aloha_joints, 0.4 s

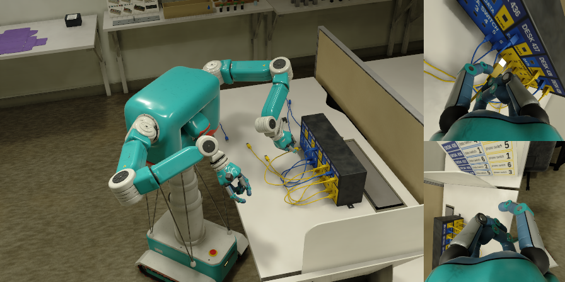R joints 64 78 -37 118 -112 82 53, 530 -336 1023, 64 0 -77, -77 0 -64, 0, tips 0 18 96, 19 0 123, 0 -16 68, -18 0 123. L joints 98 38 -97 106 -113 95 138, 495 183 859, 42 48 -77, 52 57 63, 0, tips 0 -18 96, 12 0 120, 0 16 67, -12 0 120. Torso joints 359. Base. Camera 1042 -1275 2014, -45 68 -58, 85 52 -7
[1.712, 0.658, -1.701, 1.847, -1.969, 1.664, 2.412, 0.00, 0.000, -0.018, 0.096, 0.012, 0.000, 0.120, 0.000, 0.016, 0.067, -0.012, 0.000, 0.120, 1.121, 1.360, -0.654, 2.053, -1.957, 1.435, 0.930, 0.00, 0.000, 0.018, 0.096, 0.019, 0.000, 0.123, 0.000, -0.016, 0.068, -0.018, 0.000, 0.123, 0.359, 0.000, 0.000, 0.000]

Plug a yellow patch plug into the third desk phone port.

[1.648, 0.664, -1.695, 1.655, -2.060, 1.504, 2.147, 0.00, 0.000, -0.023, 0.085, -0.001, 0.000, 0.113, 0.000, 0.016, 0.075, 0.001, 0.000, 0.113, 1.122, 1.361, -0.653, 2.053, -1.954, 1.435, 0.929, 0.00, 0.000, 0.024, 0.085, 0.018, 0.000, 0.123, 0.000, -0.016, 0.076, -0.018, 0.000, 0.123, 0.358, 0.000, 0.000, 0.000]
